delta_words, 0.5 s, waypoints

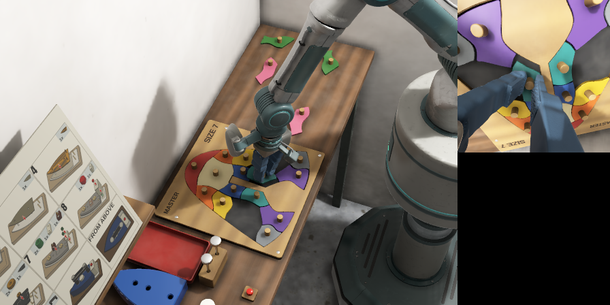R 20 1300 970, -13 99 -1, -79 -11 -60, 13. Camera 1336, -4 78 63, 100 5 0

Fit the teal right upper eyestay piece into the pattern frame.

R right 1 down 4 close 3
